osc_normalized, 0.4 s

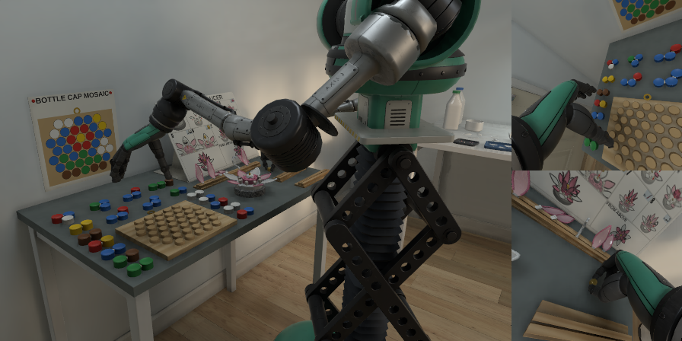R 225 -498 17, 1 0 -100, 76 -65 1, 3, tips 15 33 124, 16 59 125, 7 44 67, -10 41 59, -22 40 54. L 549 14 166, 0 0 -100, -100 0 0, 96, tips 15 12 123, 21 -106 124, 4 -106 125, -13 -107 122, -28 -104 102. Base. Camera 279 882 476, 0 -95 -32, -100 0 1

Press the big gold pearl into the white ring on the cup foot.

[-0.001, 0.000, 0.061, 0.000, 0.000, 0.000, 0.99, 0.000, 0.000, 0.000, 0.000, 0.000, 0.000, 0.000, 0.000, 0.000, 0.000, 0.000, 0.000, 0.000, 0.000, 0.000, 0.000, 0.000, 0.000, 0.000, 0.000, 0.000, -1.00, 0.000, 0.000, 0.000, 0.000, 0.000, 0.000, 0.000, 0.000, 0.000, 0.000, 0.000, 0.000, 0.000, 0.000, 0.000, 0.000, 0.000, 0.000]
